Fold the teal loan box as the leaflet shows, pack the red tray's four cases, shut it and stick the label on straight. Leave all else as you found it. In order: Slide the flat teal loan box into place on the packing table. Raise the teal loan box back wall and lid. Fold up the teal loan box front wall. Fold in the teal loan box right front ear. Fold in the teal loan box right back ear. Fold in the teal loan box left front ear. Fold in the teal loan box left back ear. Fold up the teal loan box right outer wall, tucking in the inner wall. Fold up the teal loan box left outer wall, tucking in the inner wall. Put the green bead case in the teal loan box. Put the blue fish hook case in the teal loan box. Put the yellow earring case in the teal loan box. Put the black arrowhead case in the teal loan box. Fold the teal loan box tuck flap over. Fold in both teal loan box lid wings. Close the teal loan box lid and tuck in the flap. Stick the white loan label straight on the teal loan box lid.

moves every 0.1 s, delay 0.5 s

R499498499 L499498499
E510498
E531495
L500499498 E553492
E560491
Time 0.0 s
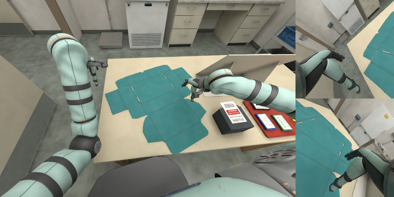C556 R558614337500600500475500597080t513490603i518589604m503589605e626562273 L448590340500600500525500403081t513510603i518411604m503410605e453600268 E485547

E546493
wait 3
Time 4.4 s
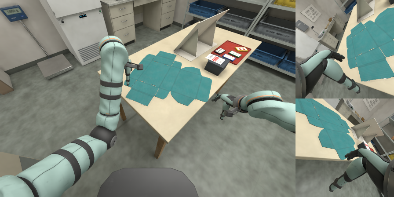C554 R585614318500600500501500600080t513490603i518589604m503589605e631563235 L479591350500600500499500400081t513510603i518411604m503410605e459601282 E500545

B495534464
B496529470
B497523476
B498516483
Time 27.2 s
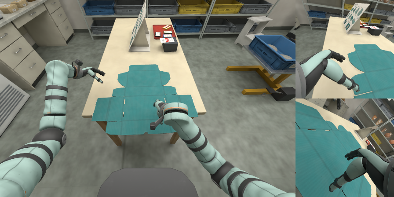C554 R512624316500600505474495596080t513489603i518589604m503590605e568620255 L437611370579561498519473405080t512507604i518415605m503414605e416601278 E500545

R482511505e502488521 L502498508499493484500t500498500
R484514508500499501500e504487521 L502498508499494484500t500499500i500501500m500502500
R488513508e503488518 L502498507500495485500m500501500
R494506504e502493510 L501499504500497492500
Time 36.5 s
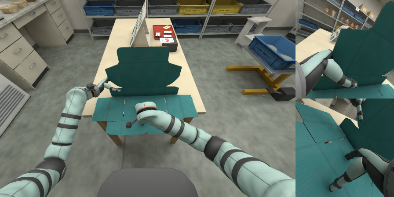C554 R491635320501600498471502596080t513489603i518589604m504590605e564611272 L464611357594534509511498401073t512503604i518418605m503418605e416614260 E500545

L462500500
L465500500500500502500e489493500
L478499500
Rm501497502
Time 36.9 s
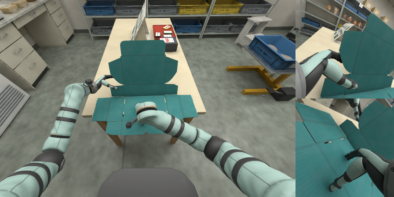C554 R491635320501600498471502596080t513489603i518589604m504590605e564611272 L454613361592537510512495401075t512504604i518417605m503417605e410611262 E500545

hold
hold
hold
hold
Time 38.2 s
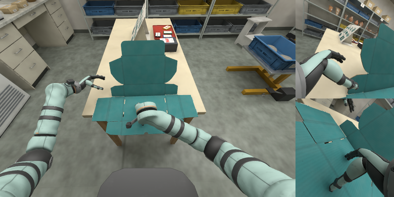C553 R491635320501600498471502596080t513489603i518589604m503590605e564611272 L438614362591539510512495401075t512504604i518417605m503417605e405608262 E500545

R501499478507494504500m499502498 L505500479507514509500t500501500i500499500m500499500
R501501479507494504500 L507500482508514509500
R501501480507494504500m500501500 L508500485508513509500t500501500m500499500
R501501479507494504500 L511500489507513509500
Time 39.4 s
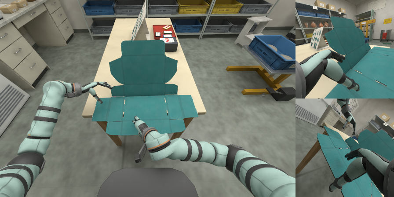C554 R490632297485596522452473583080t513489603i518589604m503590605e581613263 L448617342564575483452521415081t513507604i518414605m503414605e402607260 E500545

R505508481506494505500 L521500498507513509500t500501500m500499500
R507510480506493505500 L522500499507512510500m500499500e513497515
R510512481506493505500 L522500499508512510500t500501500i500498500m500499500
R513516488503493504500 L521499498508513509500
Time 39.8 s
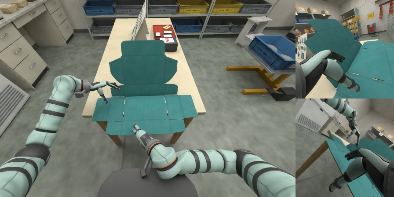C554 R491633288477592531446461575080t513489603i518589604m503590605e588612259 L457618342549585481433523429081t513508604i518414605m503414605e405605266 E500545

R515520496501493502500 L521500498507513509500t500501500i500498499m500499500
R515522500501494501500 L521500498507513509500
R516521502500495500500e514488504 L521501498508513509500t500501500m500499500
R519516502500496500500 L521501498508513509500
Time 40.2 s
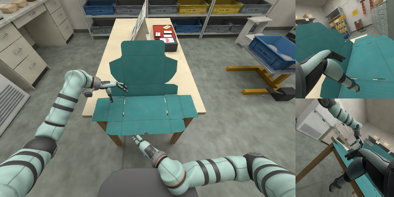C554 R493638280467587537442450565080t513489603i518589604m503590605e596610255 L466619342532593483418519446081t512509604i518413605m503412605e409603272 E500545

R522510503500497500500 L521502498507512509500
R524505504 L520510497507512508500i500499500m500499500
R524502504 L517519497506511507500
R524501504501500501500e517485495 L510529498504506505500
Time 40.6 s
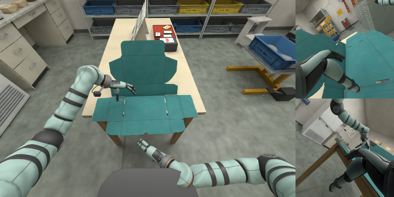C554 R500647279462586535437448558080t513489603i518589604m503590605e604605255 L474620341516598490407512466081t512510604i518412604m503412605e414601278 E500545

R522501504e515485496 L503534499502502502500t500501500
R513500508 L500527499
R503498512 L499515499
R499497513
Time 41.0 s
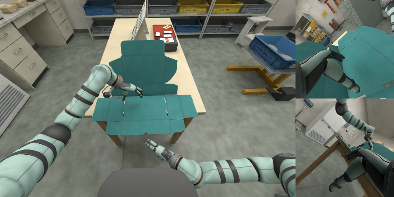C554 R510651281461586534436448556080t513489603i518589604m503590605e612599253 L482625341502600498401502485081t512510603i518410604m503411605e421601281 E500545

R499494513 L499507499
R499483511499501499500
R500470510498502498500e504482518 Lt501499500
R501464513496502496500e505473525 Lm501501502
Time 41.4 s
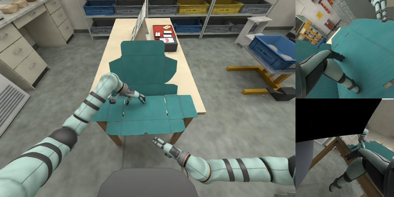C553 R517651285460585535436447556080t513489603i518589604m503590605e615594253 L484636341502600501401502487081t512511603i518411604m503410604e424604279 E500545

R503462516494502493500m498506498e503468529 Lt502499501m502501502
R504465517493502491500m498507498e501465530 Lm503501502
R505470517492502491500m497507498e499463529 Lm503502502
R506474520492502491500m497507498e497461527 Lm503502502
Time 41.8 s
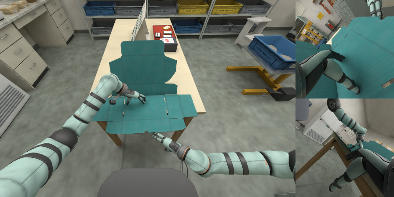C553 R517644290462586534436449558080t513489603i518589604m505585606e616590258 L484636342503600501401503487081t512511603i518411604m502410604e424605279 E500545

R507478524492502491500e494461526 Lt501499500m503503502
R506484527492502492500e492464523
R505490528492502493500e489467521 L499507498m504504502
R503495527493502493500e488473519
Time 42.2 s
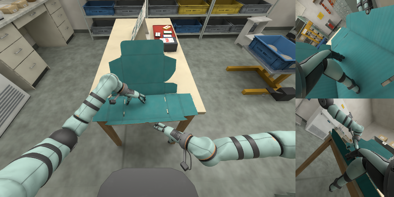C554 R519630296473593526433463564080t513489603i518589604m505588606e617575270 L484636342503600501401503487081t513511603i518411604m502409604e424605279 E500545

R501499524494501493500m497503499
R500502520495501494500 Lm504505503
R500504517496501495500m496503500
R500505513496501496500
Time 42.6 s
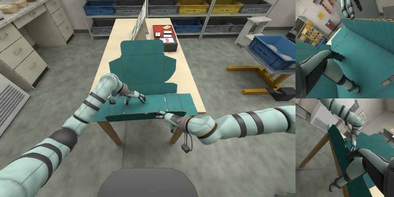C553 R522624307485598514431479569080t513489603i518589604m504591605e614560281 L484636342503600501401503486081t513511603i518411604m502409605e424605279 E500545

R500504510497501497500 Lm504506502
R501503506
Rm497504500 Lm505507502
Lm505507501
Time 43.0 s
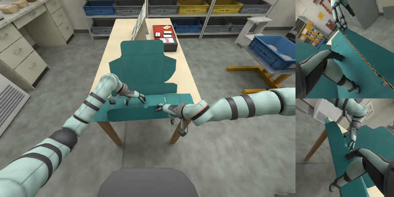C553 R522625315493600506430491570080t513489603i518589604m504590604e609553287 L484635342503600502401503486081t513511603i518411604m503409605e424605279 E500545

Rm496505500
R501502502499501498500 Lt502498500m505507501
Rm495506500 Lt502497501m505508502
Lt502496501
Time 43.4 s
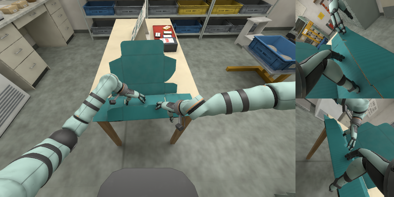C553 R522626318495600505429493570080t513489603i518589604m504588605e607552289 L484635342503600502401503486081t513511603i518411604m503409606e424605279 E500545

Lt502495501
Rm495507499 Lt502494501m505509502
Rm494507499
Lt502494502
Lt502493502m504510502
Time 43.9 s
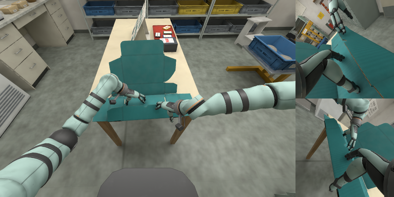C553 R522626318495600505429494570080t513489603i518589604m504588606e607552289 L484636342503600502401503486081t513511603i518411604m503409605e424605279 E500545

Rm494508499
Rm494508498 Lt502494501m504510502
hold
Lt502495501m504511503
Lt501497500m503511503
Rm495508498
Lm503511502
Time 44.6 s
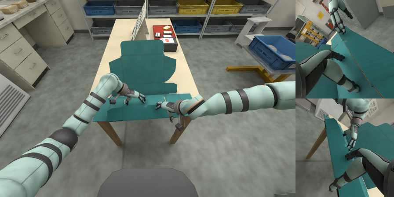C553 R522626318495600505429494570080t513489603i518589604m504589606e607552289 L484636342502600501401502486081t513510603i518411604m504409605e424605279 E500545

Lt501497501m502512502
Rm494509499
Lt501496501
hold
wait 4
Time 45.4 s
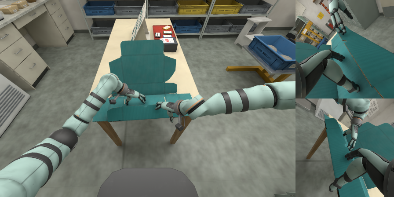C553 R522626318496600504429494570080t513489603i518589604m503589605e606552289 L484635342503600502401503486081t513510603i518411604m504410605e424605279 E500545

Rm495509498 Lt501497500
Lm502512502
hold
hold
Rm495509497
Lm502512502
hold
hold
R501502503
Rm494509498
hold
Lt500497501
Rm495510499 Lm501512502
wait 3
Lt501497500
Lm502512502
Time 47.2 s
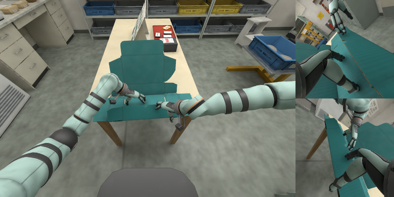C553 R522626318496600504429494570080t513489603i518589604m503590605e606552289 L484635342503600501401503487081t513509602i518411604m503410605e424605279 E500545

hold
hold
Lm503512502
hold
hold
hold
Rm495509497
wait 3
Lm502511502
hold
R501499496501501501500
R502494488504501504500
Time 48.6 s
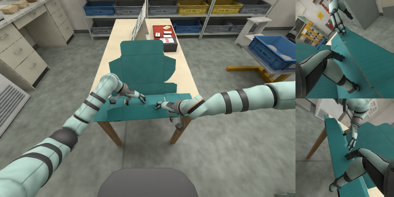C553 R522626318496600504429494570080t513489603i518589604m503590605e606552289 L484635342503600501401503487081t513509602i518411604m503410605e424605279 E500545

R502493479506501506500m496507499
R501495472507501507500m498502500
R498500470507500507500m499499501 Lt499497500
R495506472507499508500m502497501 Lt499497501
R495510475507498508500m504495501e508529481 Lm502511503
R496512478506498506500t500501500i500499500m504493501 Lt499497501
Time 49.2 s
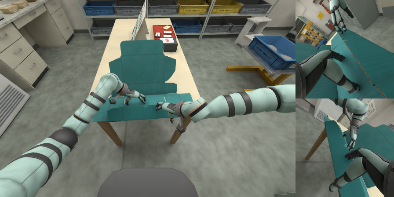C554 R522624314491599509430488570080t513489603i518589604m500596603e611555284 L484635341503600501401503487081t514509602i518411604m504410605e424605279 E500545

R510510492501499501500m503494501
R532507510494499494500t500501500i500499500m502495500
R538503512492499491500m501498500
R532500504493500493500t500502501i500499501m500498500 Lt499498500m502511502
